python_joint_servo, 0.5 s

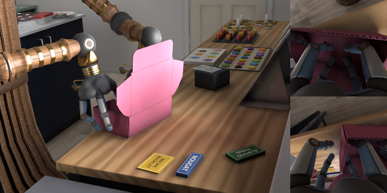R joints 60 54 -109 118 36 -87 33, 580 -182 841, 26 -3 -96, 83 51 21, 50, tips 0 -35 179, 36 -3 180, -1 34 179, -35 0 179. L joints 32 45 -83 91 60 -83 -7, 623 -27 829, -9 -32 -94, -51 83 -24, 49, tips 0 34 178, 34 0 178, 0 -35 179, -35 1 178. Torso joints 418. Base. Camera 1238 -1339 1411, -38 86 -34, 92 39 -5
right.servo_j([1.051, 0.951, -1.906, 2.066, 0.626, -1.517, 0.576])
right.gripper.move(0.050)
right.move_thumb(0.000, -0.035, 0.179)
right.move_index(0.036, -0.003, 0.180)
right.move_middle(-0.001, 0.034, 0.179)
right.move_ring(-0.035, 0.000, 0.179)
left.servo_j([0.563, 0.789, -1.443, 1.585, 1.051, -1.457, -0.123])
left.gripper.move(0.049)
left.move_thumb(0.000, 0.034, 0.178)
left.move_index(0.034, 0.000, 0.178)
left.move_middle(0.000, -0.035, 0.179)
left.move_ring(-0.035, 0.001, 0.178)
torso.move(0.418)
base.move(0.000, 0.000, 0.000)

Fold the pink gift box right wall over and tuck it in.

right.servo_j([1.060, 0.985, -2.055, 2.197, 0.257, -1.539, 0.672])
right.gripper.move(0.044)
right.move_thumb(0.000, -0.035, 0.178)
right.move_index(0.012, -0.009, 0.168)
right.move_middle(-0.003, 0.029, 0.176)
left.servo_j([0.566, 0.777, -1.447, 1.563, 1.051, -1.440, -0.145])
left.gripper.move(0.069)
left.move_thumb(0.000, 0.054, 0.184)
left.move_index(0.035, 0.000, 0.179)
left.move_ring(-0.068, 0.003, 0.186)
